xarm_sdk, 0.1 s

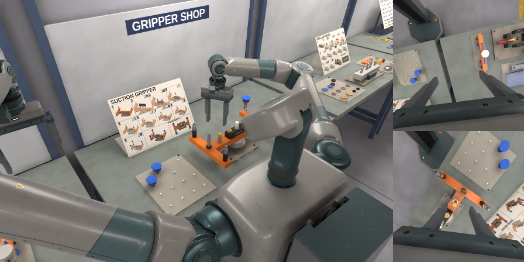R 573 -218 225, -1 0 -100, 86 51 -1, 67. L 544 471 375, 0 0 -100, 0 100 0, 128. Base. Camera -194 397 887, 67 -44 -59, -56 -83 -2
right.set_servo_cartesian([572.9, -218.3, 224.6, -179.5, -0.1, 120.7])
right.set_gripper_position(446)
left.set_servo_cartesian([544.4, 471.5, 375.3, 180.0, 0.0, -179.9])
left.set_gripper_position(850)
base.move(0.0, 0.0, 0.0)

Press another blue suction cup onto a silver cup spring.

right.set_servo_cartesian([587.3, -152.3, 219.8, -179.8, -0.3, 120.7])
right.set_gripper_position(466)
left.set_servo_cartesian([544.3, 471.5, 375.5, 180.0, 0.1, -179.9])
base.move(0.0, 0.1, 0.0)
